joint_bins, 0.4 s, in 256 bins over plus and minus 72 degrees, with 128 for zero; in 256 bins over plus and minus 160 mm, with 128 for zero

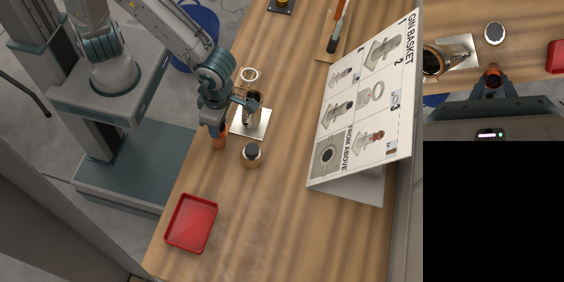R joints 50 16 34 117 -12 50 -4, 448 -148 96, 0 0 -100, -9 -100 0, 38. Torso joints 430. Camera 610 -613 889, -18 46 -87, 95 30 -4

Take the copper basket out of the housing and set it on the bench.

128 128 128 128 128 129 128 125 128
